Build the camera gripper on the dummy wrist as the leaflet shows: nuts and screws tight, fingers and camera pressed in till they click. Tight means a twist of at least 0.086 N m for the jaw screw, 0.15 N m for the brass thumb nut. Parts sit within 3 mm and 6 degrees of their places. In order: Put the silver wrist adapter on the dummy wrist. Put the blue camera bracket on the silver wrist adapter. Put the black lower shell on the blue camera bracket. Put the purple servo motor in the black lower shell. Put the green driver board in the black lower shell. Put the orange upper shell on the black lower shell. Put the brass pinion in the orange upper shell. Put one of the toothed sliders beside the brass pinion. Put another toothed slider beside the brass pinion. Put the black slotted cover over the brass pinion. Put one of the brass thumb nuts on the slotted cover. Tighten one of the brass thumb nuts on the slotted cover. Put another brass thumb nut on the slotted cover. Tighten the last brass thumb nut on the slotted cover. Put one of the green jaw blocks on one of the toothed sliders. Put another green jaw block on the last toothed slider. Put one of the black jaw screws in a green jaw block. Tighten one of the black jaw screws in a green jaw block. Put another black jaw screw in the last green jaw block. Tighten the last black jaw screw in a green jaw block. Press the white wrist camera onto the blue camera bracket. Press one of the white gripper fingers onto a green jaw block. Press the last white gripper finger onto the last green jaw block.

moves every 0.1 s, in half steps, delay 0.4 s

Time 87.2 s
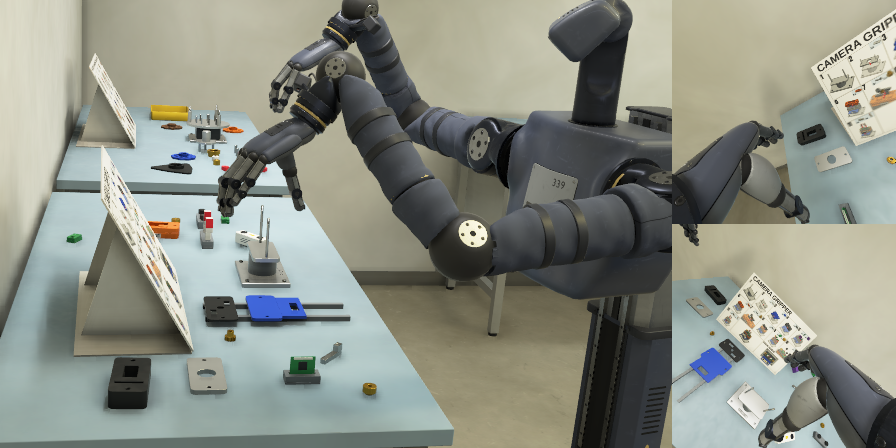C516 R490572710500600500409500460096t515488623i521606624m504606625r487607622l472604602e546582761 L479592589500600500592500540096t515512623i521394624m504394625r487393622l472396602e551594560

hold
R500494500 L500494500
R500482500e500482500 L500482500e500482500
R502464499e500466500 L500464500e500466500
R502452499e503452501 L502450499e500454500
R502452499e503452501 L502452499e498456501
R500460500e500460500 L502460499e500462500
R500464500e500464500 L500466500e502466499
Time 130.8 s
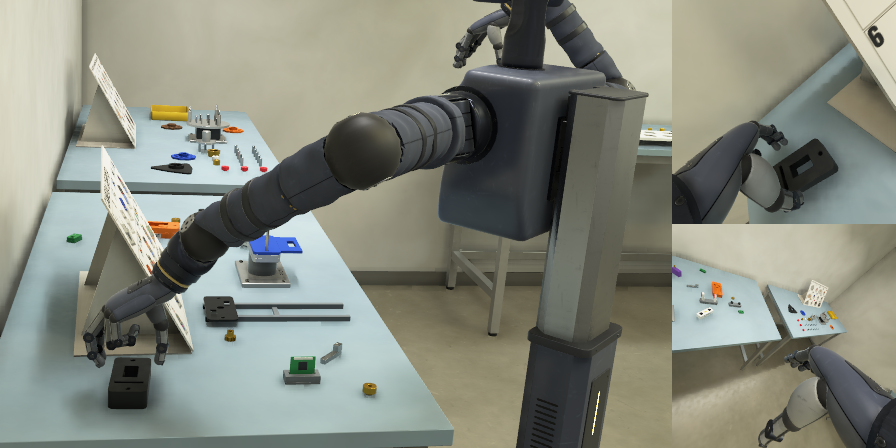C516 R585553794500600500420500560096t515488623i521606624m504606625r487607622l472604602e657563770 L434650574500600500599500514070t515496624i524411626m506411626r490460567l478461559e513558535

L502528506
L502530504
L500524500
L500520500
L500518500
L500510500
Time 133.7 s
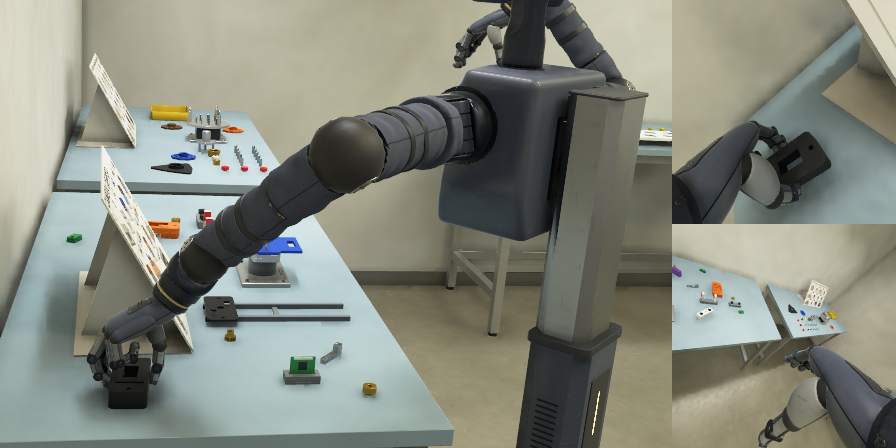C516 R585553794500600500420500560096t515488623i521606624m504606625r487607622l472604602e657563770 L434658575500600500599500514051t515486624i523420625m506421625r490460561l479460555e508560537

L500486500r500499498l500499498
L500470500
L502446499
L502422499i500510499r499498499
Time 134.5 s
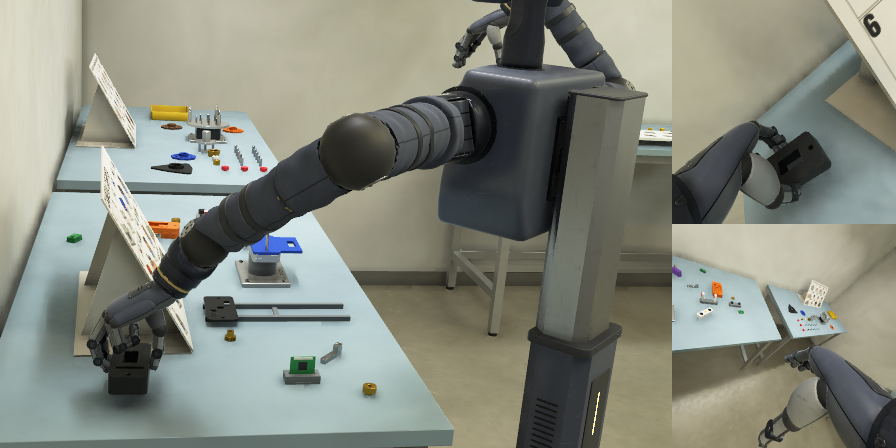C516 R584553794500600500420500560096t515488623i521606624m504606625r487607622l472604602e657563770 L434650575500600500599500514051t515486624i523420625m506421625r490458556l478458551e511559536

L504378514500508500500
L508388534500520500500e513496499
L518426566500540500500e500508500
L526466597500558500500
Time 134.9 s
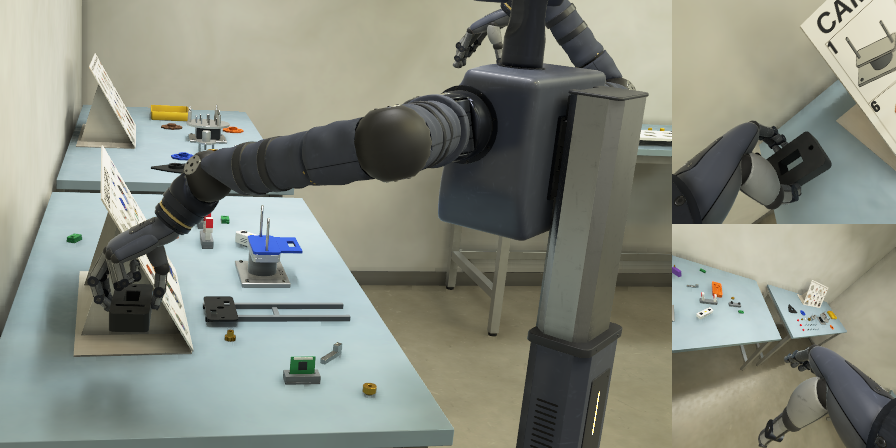C516 R585553794500600500420500560096t515488623i521606624m504606625r487607622l472604602e657563770 L434624575500600500599500514051t515486624i524420626m507420625r490457556l478458551e522555533

L528488612500566500500
L529498614500568500500
L529500614502568499500
L529500614502568499500
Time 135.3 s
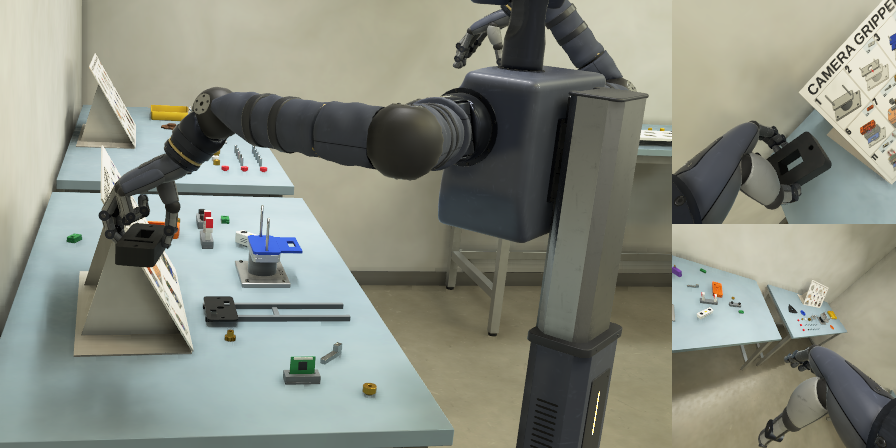C516 R585553794500600500420500560096t515488623i521606624m504606625r487607622l472604602e657563770 L437605585500600500600500493051t515486624i524420626m507420625r490457556l478458551e525554532

L531500613502568499500
L531500613500568500500
L529500614500568500500
L529500614500568500500
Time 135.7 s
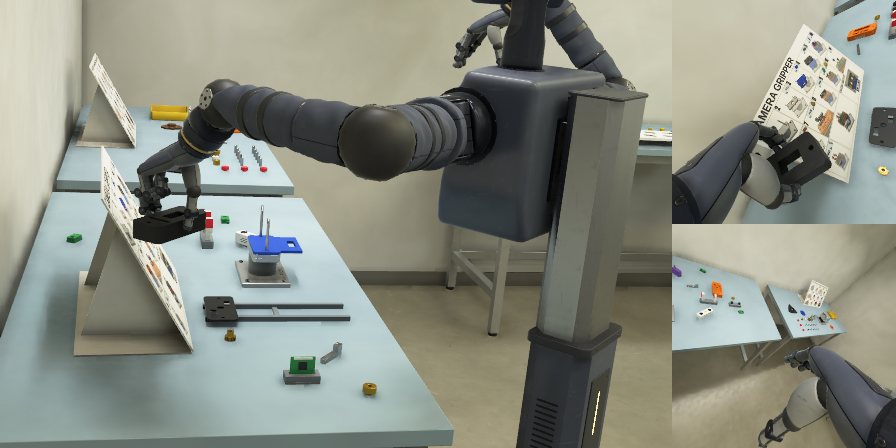C516 R585553794500600500420500560096t515488623i521606624m504606625r487607622l472604602e657563770 L443604609500600500584500446051t515486624i524420626m507420625r490457556l478458551e517555534

L529498614502568499500
L531500613502568499500
L531500613500568500500
L531498613500568500500e415518602
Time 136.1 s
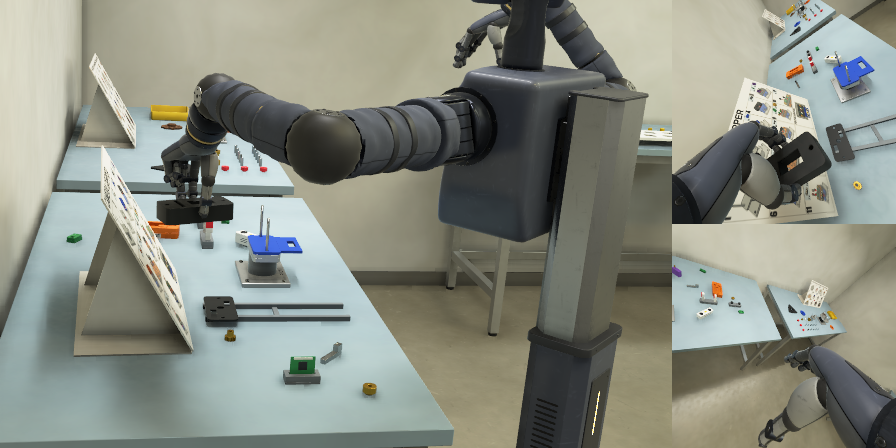C516 R585553794500600500420500560096t515488623i521606624m504606625r487607622l472604602e657563770 L449604634500600499547500412051t515486624i524420626m507420625r490457556l478458551e501559541

L531498613502568499500e425516610
L528496612501568502500
L531500613500568500500
L531498613500566500500
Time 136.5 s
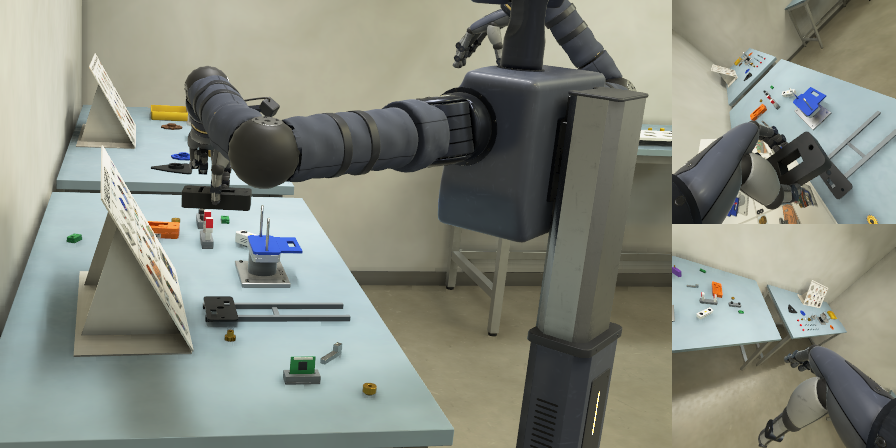C516 R585553794500600500420500560096t515488623i521606624m504606625r487607622l472604602e657563770 L455604658500600500498500400051t515486624i524420626m507420625r490457556l478458551e481566558

L531498613502566499500
L531498613503568501500e484498655
L533498612501568502500
L533502612501568502500
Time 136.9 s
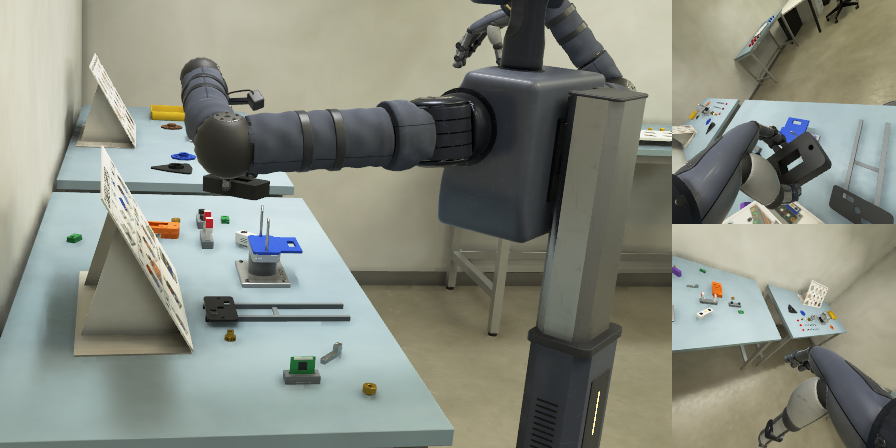C516 R585553794500600500420500560096t515488623i521606624m504606625r487607622l472604602e657563770 L461604683500600500449500414051t515486624i524420626m507420625r490457556l478458551e466569584

L530518607501564502500
L525536594501556502500
L515558556501534502500
L506570519
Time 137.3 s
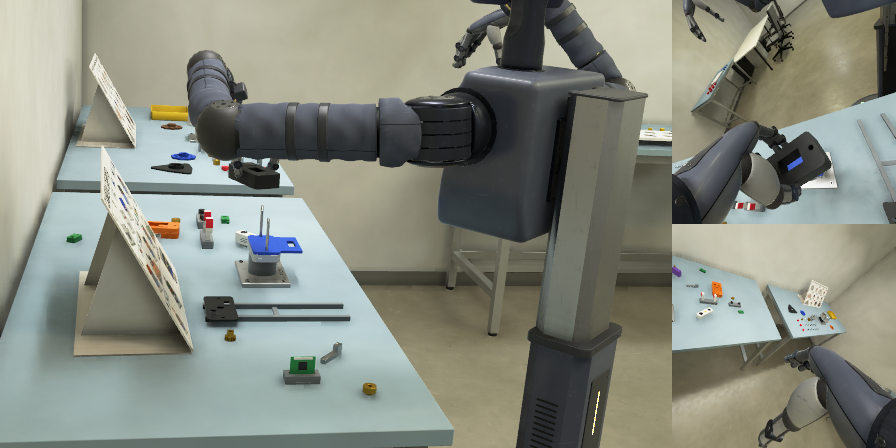C516 R585553794500600500420500560096t515488623i521606624m504606625r487607622l472604602e657563770 L467604707500600500414500449051t515486624i524420626m507420625r490457556l478458551e461570618

L497560499e502520504
L498536494e499510498
L499516498500500500500
hold
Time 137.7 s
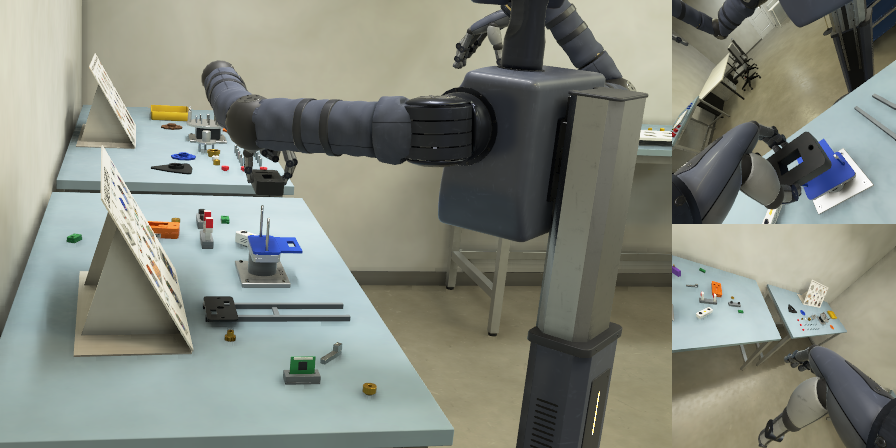C516 R585554795500600500420500560096t515488623i521606624m504606625r487607622l472604602e657563770 L472614723500600500402500480051t515486624i524420626m507420625r490457556l478458551e469571648

hold
hold
hold
hold
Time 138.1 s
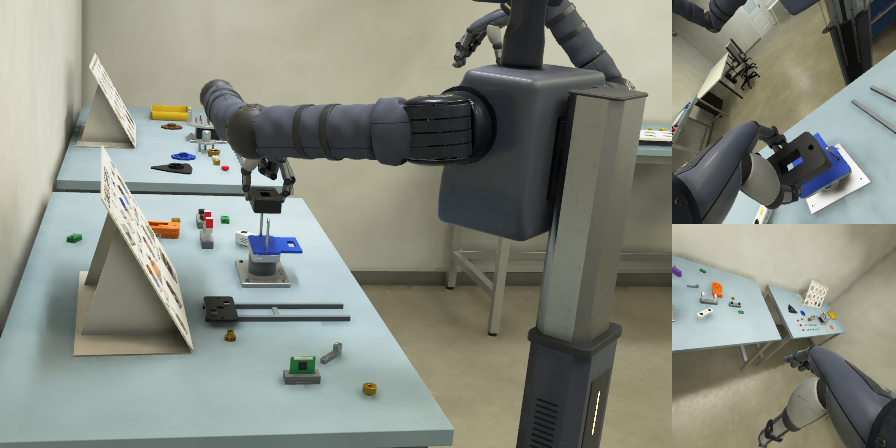C516 R584553794500600500420500560096t515488623i521606624m504606625r487607622l472604602e657563770 L471621723500600500402500480051t515486624i524420626m507420625r490457556l478458551e470575648

hold
hold
hold
hold
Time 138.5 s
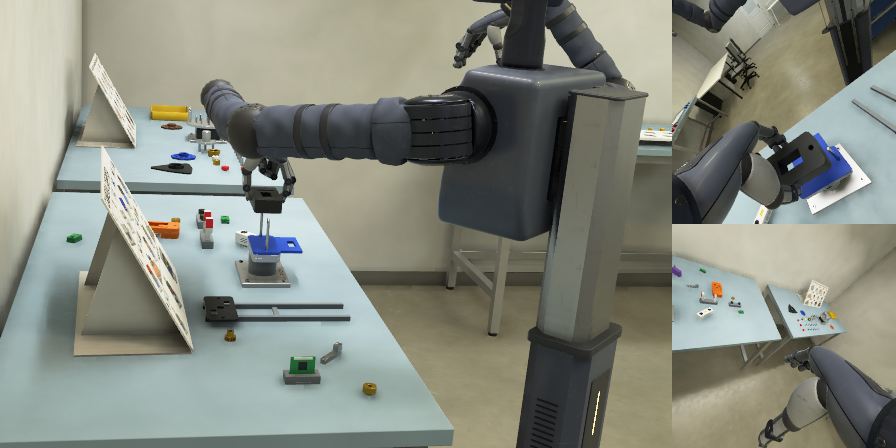C516 R585553794500600500420500560096t515488623i521606624m504606625r487607622l472604602e657563770 L471621723500600500402500480051t515486624i524420626m507420625r490457556l478458551e470575648

hold
L502498490
L504500483503500501500
L504502479503498501500
L502502480
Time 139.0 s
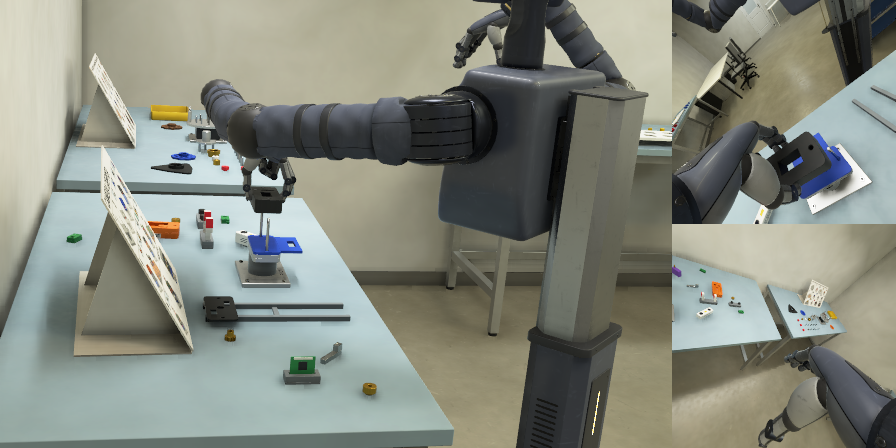C516 R585553795500600500420500560096t515488623i521606624m504606625r487607622l472604602e657563770 L471621723500600500402500480051t515486624i524420626m507420625r490457556l478458551e470575648

L501502487
L500504496
L500506500
L501506502
